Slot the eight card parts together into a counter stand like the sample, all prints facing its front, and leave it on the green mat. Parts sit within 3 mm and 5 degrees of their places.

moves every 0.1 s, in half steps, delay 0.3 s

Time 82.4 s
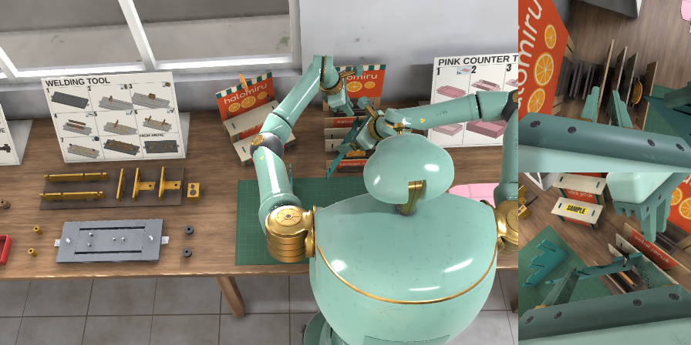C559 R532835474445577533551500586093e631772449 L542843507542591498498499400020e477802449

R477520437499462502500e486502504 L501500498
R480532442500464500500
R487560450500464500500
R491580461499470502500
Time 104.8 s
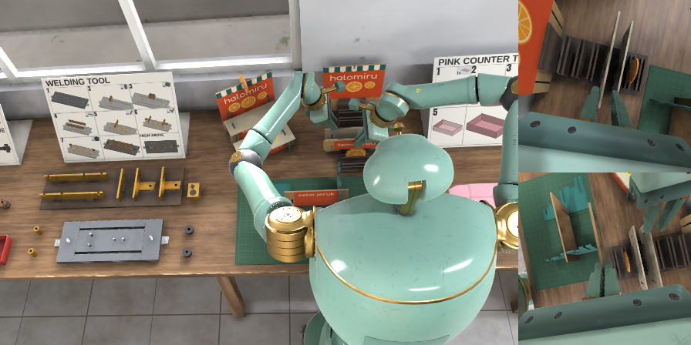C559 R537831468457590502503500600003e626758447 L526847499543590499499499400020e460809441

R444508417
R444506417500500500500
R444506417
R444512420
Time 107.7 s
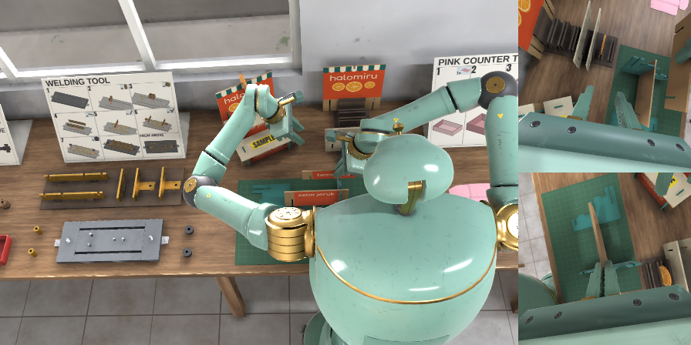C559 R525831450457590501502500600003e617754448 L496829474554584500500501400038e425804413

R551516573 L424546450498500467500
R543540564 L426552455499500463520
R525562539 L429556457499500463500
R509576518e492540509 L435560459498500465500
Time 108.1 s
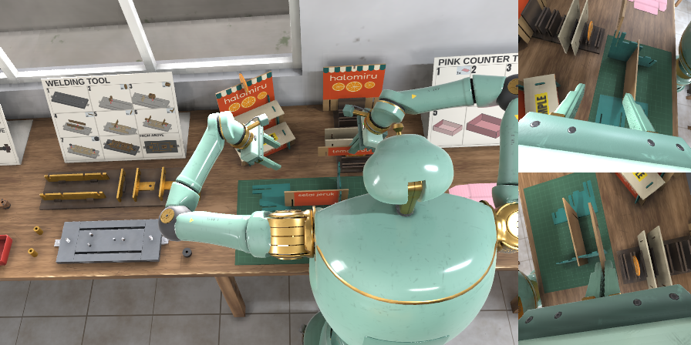C559 R537831468457590501503500600003e627759448 L478836461570572500500500400070e415798390

R501584506e487544510 L454574465499500470500
R500582500e485546509 L478586474499500479517
R500568497e488542505 L500576484499500489500
R500556500e492536504 L514558493
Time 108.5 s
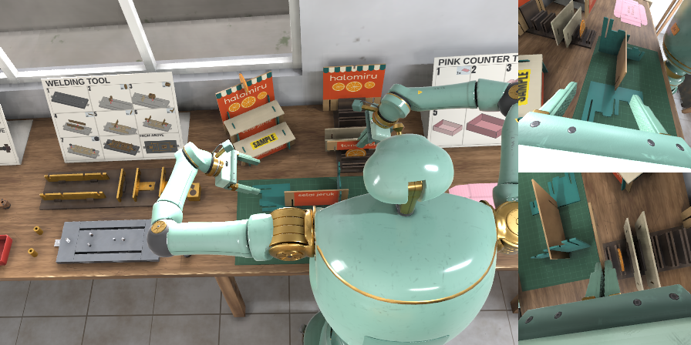C559 R542843475457590501502500600003e627766449 L464847453585553501501500400091e413796384

R500544500e493528502 L513530497
R500536500e493522502 L506510499
R498518499e497510500
Re500504500
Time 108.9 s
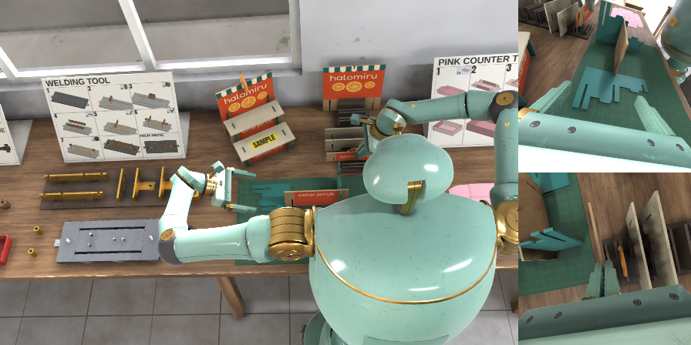C559 R542859475458591501502500600003e625775450 L462863450590543501501500400108e417808383

hold
R501498498499500502500
hold
hold
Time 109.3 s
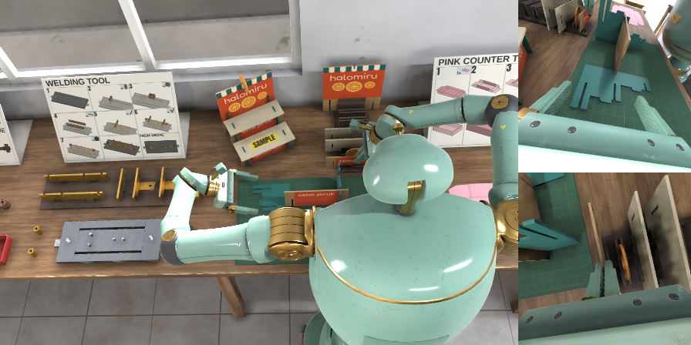C559 R542864475458591501503500600003e624779451 L463864450590544501501500400108e418809384

R500502500 L512506502
R499506502 L525512505501500498500
R500508500 L536516506
R500510500503500500500 L539520506
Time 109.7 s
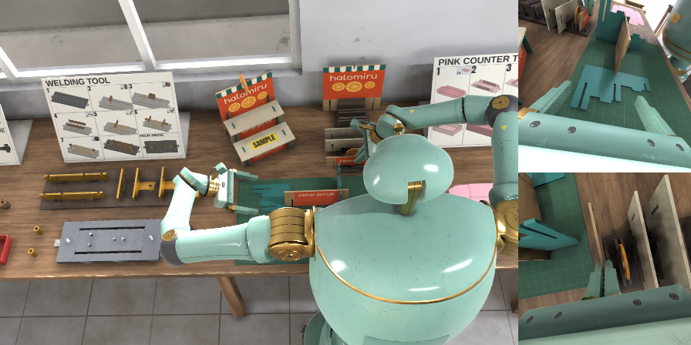C559 R542864475457590501503500600003e624779451 L463864450590544501501500400108e418810384

R500512500 L526518503
R501514498500500500500 L512514502500498500500
R502514501 L503514500
R500512500500500500514 L501512498
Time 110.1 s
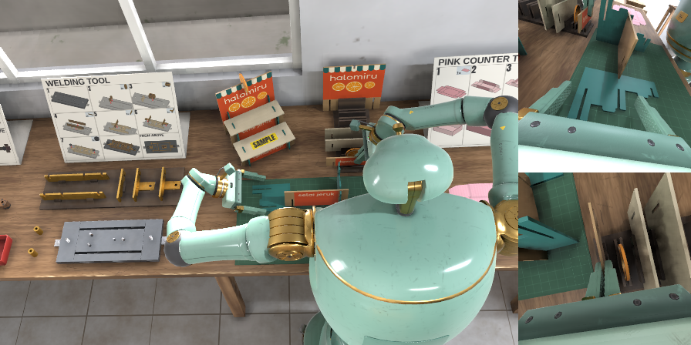C559 R542866475457590502503500600003e623780451 L470868451590543501501500400108e420814385

R500508500500500500513 L501506498
hold
L498500499
L498500499500500500478
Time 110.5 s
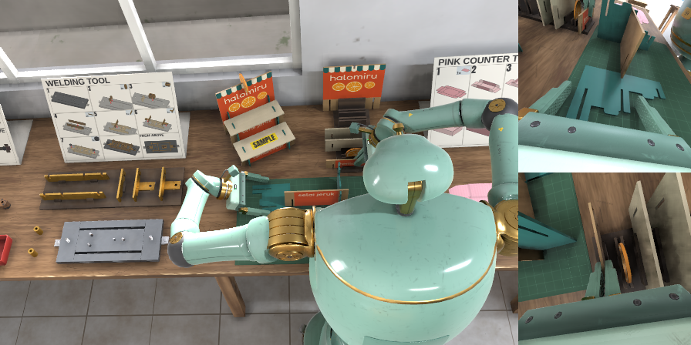C559 R542869475457590501502500600016e623782451 L472871452590543502502500400108e421816385

hold
hold
hold
R500496500
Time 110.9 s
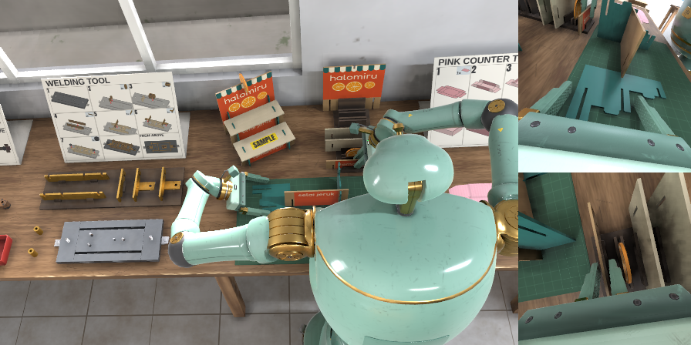C559 R542869475457590501502500600016e623783451 L471871452590543502502500400093e421816385

R501480498 L500500500500500500490
R501460498500500500506
R501440498
R501426496500500500531
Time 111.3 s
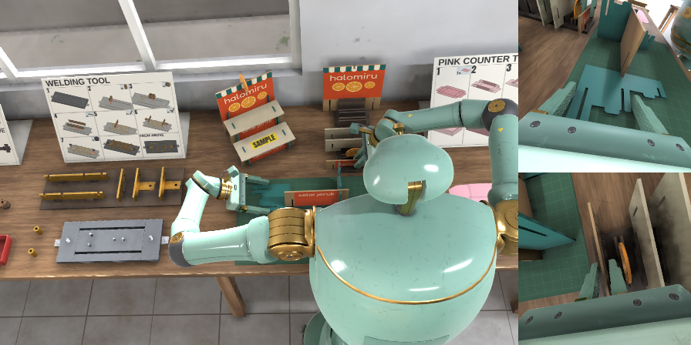C559 R542868475457590501502500600016e623781451 L471871452590543502502500400093e421816385

R508418481500500503500 L490498500
R517420460499500507538 L482498500
R528438438498498512500e564456475 L474498500
R535458423499498514527 L473494498
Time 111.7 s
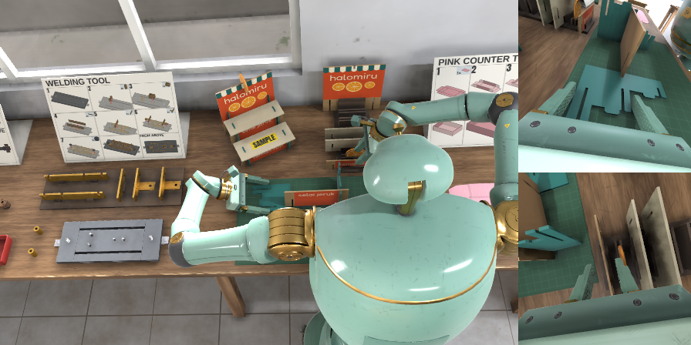C559 R542857475457590502503500600050e626775450 L471871452590543502502500400093e421816385

R532472430499498514500 L480476499
R522480448500498510500 L492460501500500503500
R510490472499498504500 L501458498500500513500
L508460494501500524500
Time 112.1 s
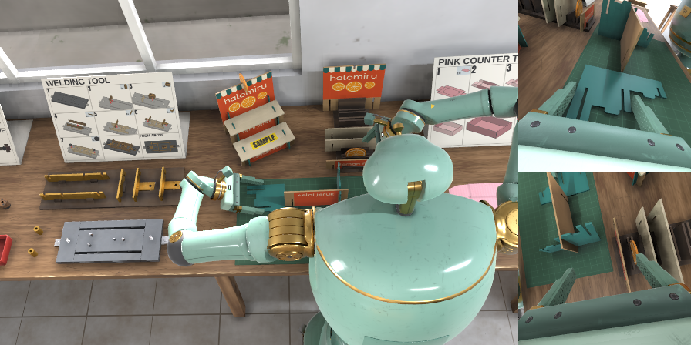C559 R547843463450587501502500600107e638765445 L466871452590543502502500400093e421815386

L514464493502502533500e476442485
R501500498 L515470491501502537500
L514474493501500537500
L511474493501500537500
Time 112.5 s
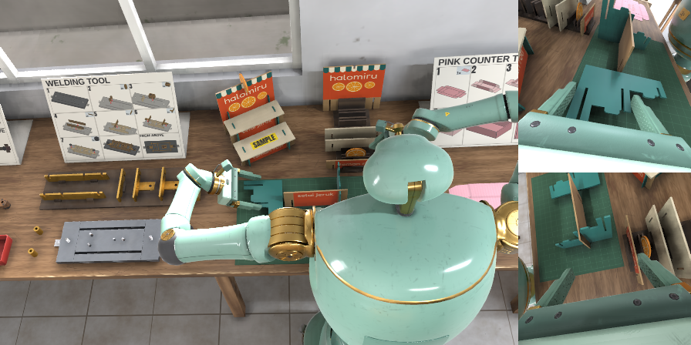C559 R550840456446584501501500600107e644764443 L466863451586552502502500400093e416806383

L512474492501500537500
L512476492499500536500
L512478492499500536500
L512480492501500537500
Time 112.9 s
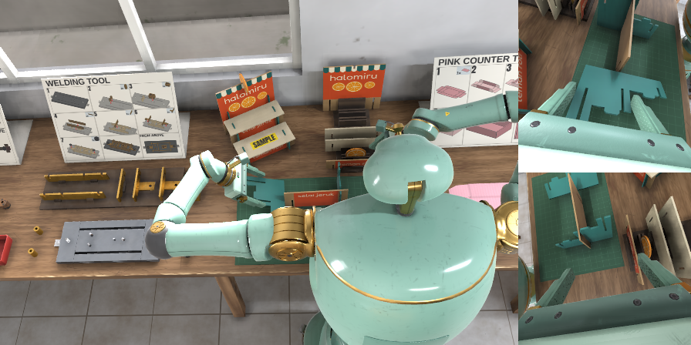C559 R550840456446584500501500600107e645765442 L469856449565576502501501400093e412790383

L512484492501500537500
L511488493499500536500
L511492493499500538500
L511494493499500538500
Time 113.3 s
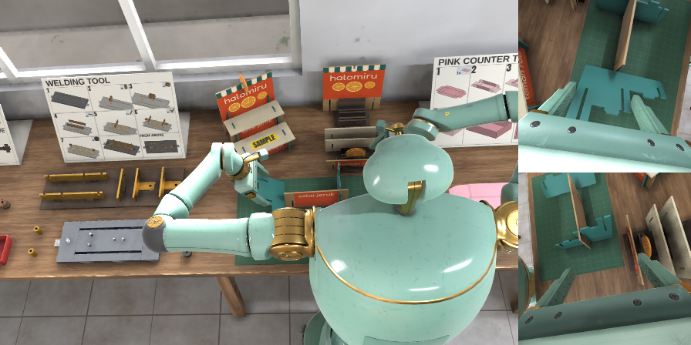C559 R550840456446584500501500600107e645765443 L472852447544590501501501400093e412790385

L511494493499500538500
L510494490499502538500
L512492492499502538500
L512492492499500538500e530498574
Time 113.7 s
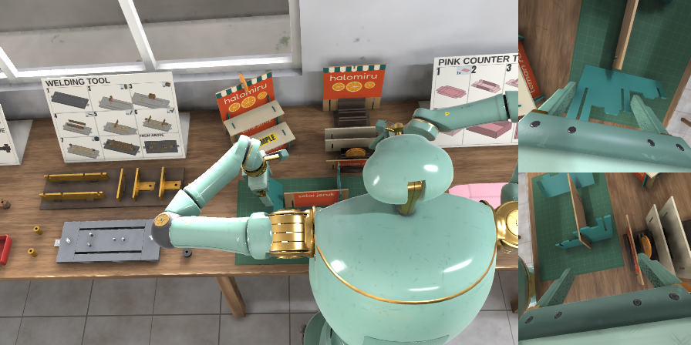C559 R550840456446584500501500600107e644765443 L474850446514599501501501400093e416800395

L513494490498500537500e530480580
L513492490499500536500e536462585
L512492492499502536500e541446588
L510492490498502537500e548438589
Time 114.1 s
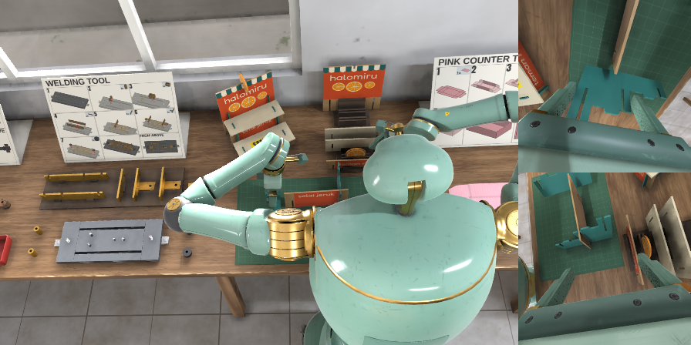C559 R550840456446584500501500600107e644764443 L477849444485599501501501400093e423801410

L509500492498500534500e556450580
L508510494500500528500e554468563
L504522495500500516500e538488536
L501526496e517500514
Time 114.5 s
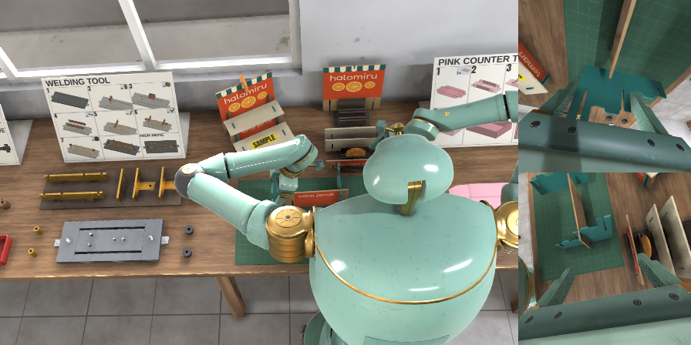C559 R550840456446584500501500600107e644764443 L479848443462592501500500400093e429792424

L500516497500500500500
hold
L501500498
hold
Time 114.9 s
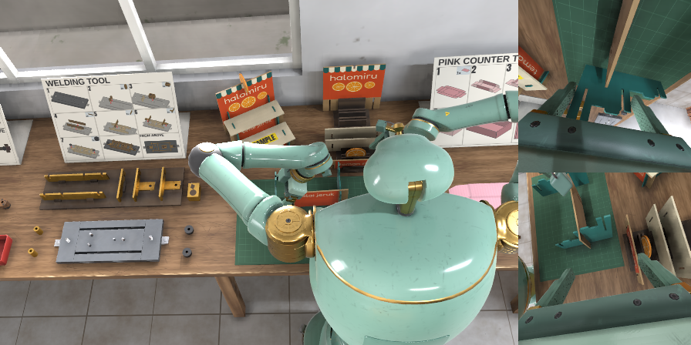C559 R550840456446584500501500600107e644764443 L480852442449586500500500400093e437788434

hold
L506504499500500503500
L513508497501502506500
L515510494502502507500e529496524
L515510494502502507500e532494524
